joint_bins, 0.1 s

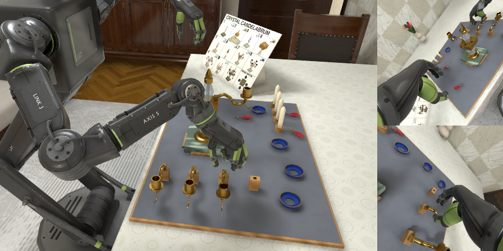R joints 48 41 -44 99 34 -82 36, 565 -250 109, 0 -10 -99, 100 0 0, 31, tips 15 24 124, 23 70 125, 7 70 125, -10 40 66, -21 39 59. L joints 141 64 -123 130 91 -58 41, 402 198 298, 0 0 -100, -91 42 0, 47, tips 15 -16 124, 24 -77 126, 6 -78 125, -10 -40 66, -21 -39 60. Torso joints 394. Base. Camera 549 -860 616, -11 83 -54, 99 14 1

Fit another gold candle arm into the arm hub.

126 128 128 128 127 130 128 69 128 129 128 128 128 128 128 128 128 128 128 128 128 128 128 128 128 128 128 128 128 128 125 128 128 128 128 128 128 128 128 128 128 128 128 128 128 128 128 128 128 128
